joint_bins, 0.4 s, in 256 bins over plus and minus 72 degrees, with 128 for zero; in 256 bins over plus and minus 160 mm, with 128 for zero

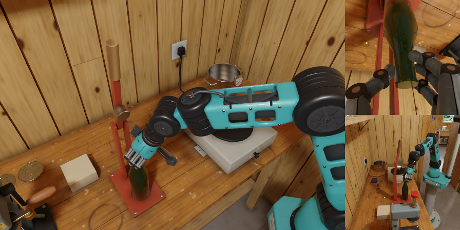R joints 1 25 92 5 37 -77, 603 -39 224, 43 -9 -90, 31 95 6, 22, tips 0 -16 121, 19 15 122, 0 21 124, -19 9 120. Camera 436 374 818, 11 -71 -69, -99 -16 2

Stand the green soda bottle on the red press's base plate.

128 128 128 128 128 128 247 128 84 132 128 183 121 128 170 131 128 182 121
